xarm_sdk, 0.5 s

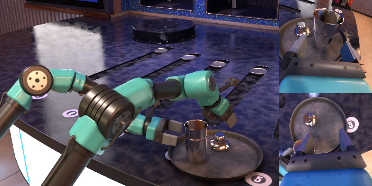R 801 -299 196, 57 -5 -82, -9 -100 0, 68. L 736 -141 106, 51 -84 -17, -85 -52 0, 94. Camera -244 -1050 823, 62 69 -38, 73 -68 -5
right.set_servo_cartesian([801.1, -299.5, 195.7, 180.0, -35.1, -5.1])
right.set_gripper_position(612)
left.set_servo_cartesian([736.0, -141.1, 106.2, -179.0, -80.3, -59.6])
left.set_gripper_position(850)

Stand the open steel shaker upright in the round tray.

right.set_servo_cartesian([800.9, -299.5, 195.8, 180.0, -35.1, -5.1])
left.set_servo_cartesian([721.7, -114.4, 150.4, -179.3, -80.3, -59.5])
